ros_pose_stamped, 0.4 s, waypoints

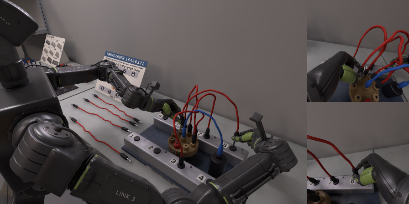R 628 -322 135, 1 77 -63, 100 0 2, 3, tips 18 35 124, 18 61 126, 7 45 63, -10 43 56, -22 42 51. L 507 -133 161, 37 -65 -66, -87 -50 1, 4, tips 20 -33 124, 20 -59 126, 7 -46 63, -10 -43 56, -22 -41 51. Base. Camera 77 -581 602, 48 72 -50, 82 -57 -2
right_pose: {position: {x: 0.6284, y: -0.3219, z: 0.1345}, orientation: {x: -0.637, y: -0.642, z: -0.307, w: 0.297}}
right_gripper: {position: 0.0027}
right_thumb: {thumb_x: 0.0177, thumb_y: 0.0352, thumb_z: 0.1241}
right_index: {index_x: 0.0177, index_y: 0.0609, index_z: 0.1258}
right_middle: {middle_x: 0.0065, middle_y: 0.0449, middle_z: 0.0628}
right_ring: {ring_x: -0.0099, ring_y: 0.0431, ring_z: 0.0556}
right_little: {little_x: -0.0216, little_y: 0.0417, little_z: 0.0509}
left_pose: {position: {x: 0.5069, y: -0.1333, z: 0.1613}, orientation: {x: 0.790, y: -0.455, z: 0.354, w: 0.210}}
left_gripper: {position: 0.0042}
left_thumb: {thumb_x: 0.0201, thumb_y: -0.0330, thumb_z: 0.1240}
left_index: {index_x: 0.0198, index_y: -0.0589, index_z: 0.1256}
left_middle: {middle_x: 0.0068, middle_y: -0.0456, middle_z: 0.0628}
left_ring: {ring_x: -0.0103, ring_y: -0.0434, ring_z: 0.0560}
left_little: {little_x: -0.0218, little_y: -0.0415, little_z: 0.0508}
base: {forward: 0.0000, left: 0.0000, turn_left: 0.000}

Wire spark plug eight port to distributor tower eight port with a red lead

right_pose: {position: {x: 0.6277, y: -0.3223, z: 0.1342}, orientation: {x: -0.637, y: -0.642, z: -0.307, w: 0.297}}
right_gripper: {position: 0.0000}
right_thumb: {thumb_x: 0.0207, thumb_y: 0.0563, thumb_z: 0.1160}
right_index: {index_x: 0.0190, index_y: 0.0398, index_z: 0.1176}
right_middle: {middle_x: 0.0065, middle_y: 0.0449, middle_z: 0.0627}
right_ring: {ring_x: -0.0100, ring_y: 0.0434, ring_z: 0.0554}
right_little: {little_x: -0.0210, little_y: 0.0412, little_z: 0.0512}
left_pose: {position: {x: 0.5082, y: -0.1317, z: 0.1612}, orientation: {x: 0.790, y: -0.455, z: 0.354, w: 0.210}}
left_gripper: {position: 0.0000}
left_thumb: {thumb_x: 0.0223, thumb_y: -0.0531, thumb_z: 0.1169}
left_index: {index_x: 0.0197, index_y: -0.0389, index_z: 0.1172}
left_middle: {middle_x: 0.0068, middle_y: -0.0452, middle_z: 0.0624}
left_ring: {ring_x: -0.0104, ring_y: -0.0435, ring_z: 0.0559}
left_little: {little_x: -0.0217, little_y: -0.0419, little_z: 0.0505}
base: {forward: -0.0003, left: 0.0001, turn_left: 0.000}
